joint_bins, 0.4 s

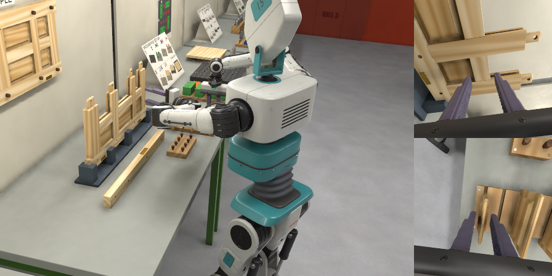R joints 102 41 -113 84 100 -76 102, 529 -256 85, 0 0 -100, 87 49 0, 30. L joints 74 3 -99 74 -14 -82 14, 706 8 203, 99 16 -1, 1 0 100, 47. Torso joints 395. Base. Camera -750 1237 939, 59 -67 -45, -73 -68 6

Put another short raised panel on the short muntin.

118 127 127 126 123 137 128 60 128 128 128 128 128 128 128 93 128 128 128 128
